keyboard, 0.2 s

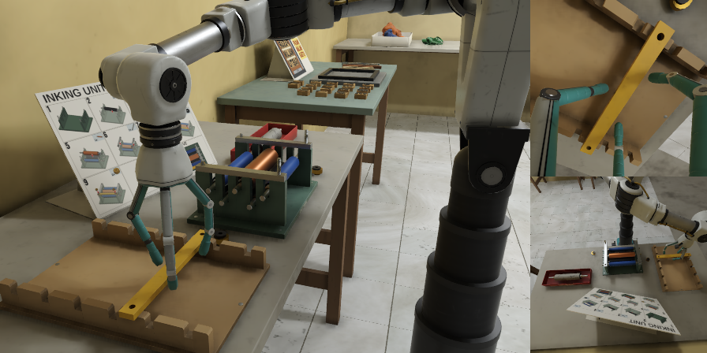R -152 401 639, 0 100 0, 95 0 -32, 81, tips 0 -25 199, 50 29 200, -50 29 200. Camera 457, 0 37 93, 100 0 0

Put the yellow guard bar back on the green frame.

> f2
